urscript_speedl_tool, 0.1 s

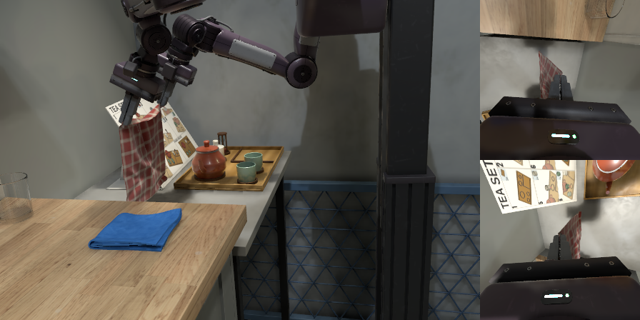R -231 225 1323, -45 89 11, 86 46 -21, 2. L -284 225 1103, -44 89 11, -86 -46 21, 2. Base. Camera 515, -2 30 95, 100 7 0

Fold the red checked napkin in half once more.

speedl(in_tool([0.000, 0.000, 0.000, 0.00, 0.00, 0.00]), a=5) # right
rq_move(253) # right
speedl(in_tool([0.000, 0.000, 0.000, 0.00, 0.00, 0.00]), a=5) # left
rq_move(248) # left
set_base([0.000, 0.000, 0.00])
